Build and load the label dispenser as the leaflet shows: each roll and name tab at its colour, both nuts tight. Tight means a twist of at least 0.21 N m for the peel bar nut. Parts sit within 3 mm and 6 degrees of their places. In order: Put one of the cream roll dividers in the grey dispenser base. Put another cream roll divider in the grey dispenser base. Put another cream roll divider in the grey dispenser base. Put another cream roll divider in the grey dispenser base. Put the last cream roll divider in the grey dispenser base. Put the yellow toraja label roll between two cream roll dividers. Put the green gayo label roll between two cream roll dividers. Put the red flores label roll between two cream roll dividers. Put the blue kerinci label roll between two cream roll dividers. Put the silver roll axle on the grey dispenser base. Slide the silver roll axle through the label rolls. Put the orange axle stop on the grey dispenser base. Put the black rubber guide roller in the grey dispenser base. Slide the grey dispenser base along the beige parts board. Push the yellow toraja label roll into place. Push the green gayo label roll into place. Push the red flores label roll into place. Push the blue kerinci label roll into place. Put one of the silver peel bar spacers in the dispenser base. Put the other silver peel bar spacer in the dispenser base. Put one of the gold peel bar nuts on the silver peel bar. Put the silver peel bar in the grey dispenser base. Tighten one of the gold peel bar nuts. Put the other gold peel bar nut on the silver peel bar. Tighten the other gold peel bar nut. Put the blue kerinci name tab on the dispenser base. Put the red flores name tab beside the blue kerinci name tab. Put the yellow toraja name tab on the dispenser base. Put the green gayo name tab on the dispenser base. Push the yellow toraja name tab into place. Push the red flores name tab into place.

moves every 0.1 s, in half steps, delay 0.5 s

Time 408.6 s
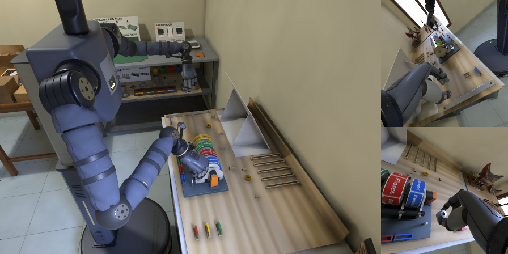C538 R506690413500600500597500475006t517531624i516560625m507545563r490543556l478542551e446648346 L495673557500600500481500598021t515471625i524435626m506435626r490460566l479461560e417620573

R500510500
hold
hold
hold
hold
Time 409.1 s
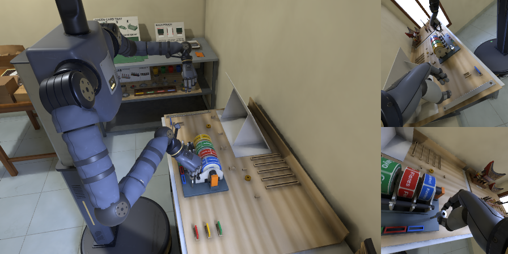C538 R501694418500600500597500474006t517531624i516560625m507545563r490543556l478542551e443651350 L495673557500600500481500598021t515471625i524435626m506435626r490460566l479461560e417620573

R499500498
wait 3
R502500499
R503500497
hold
hold
R500500500t500511497
hold
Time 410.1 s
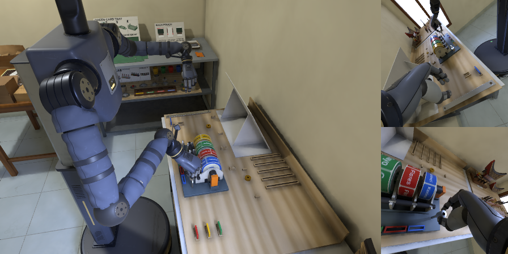C538 R501696418500600500597500474006t517531624i516560625m507545563r490543556l478542551e443651350 L495673557500600500481500598021t515471625i524435626m506435626r490460566l479461560e417620573

hold
R500502500
R501504497
R501506497
R502506499
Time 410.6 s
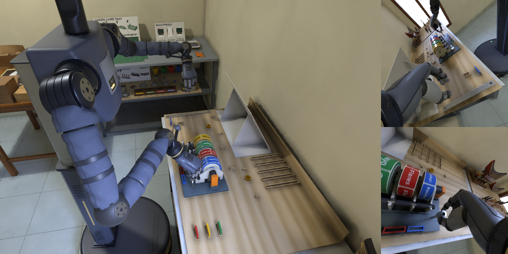C538 R501696417500600500597500474006t517531624i516560625m507545563r490543556l478542551e443651349 L495673557500600500481500598021t515471625i524435626m506435626r490460566l479461560e417620573

R500508500
R499508498
R499508498
R499506498
R499508498
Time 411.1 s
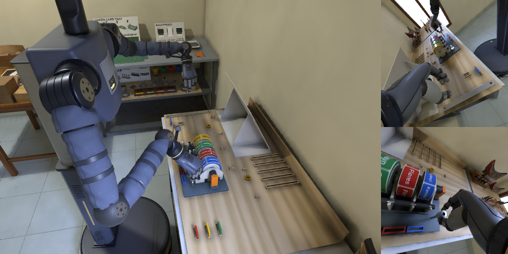C538 R501697417500600500597500475006t516531624i516560625m507545563r490543556l478542551e443651349 L495673557500600500481500598021t515471625i524435626m506435626r490460566l479461560e417620573

R499510498
R499510498
R500510500e504498498
R500510500
hold
